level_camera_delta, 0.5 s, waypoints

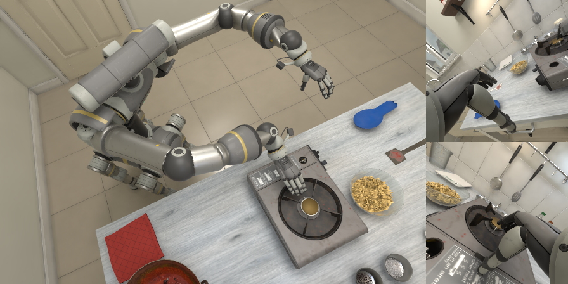R 191 849 273, 26 94 -23, 40 -32 -86, 81, tips 13 -12 103, 18 89 104, 3 89 105, -11 90 102, -24 88 86. L 291 756 575, 18 94 -28, -68 33 66, 81, tips 13 11 103, 18 -88 105, 3 -89 106, -11 -90 102, -24 -88 86. Camera 957, -10 88 46, 99 11 0

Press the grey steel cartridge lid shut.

R463425529499500500500t500502501i500499500m500500500r500500500l500500500 L500499500t500500500i500499499m500500500r500500500
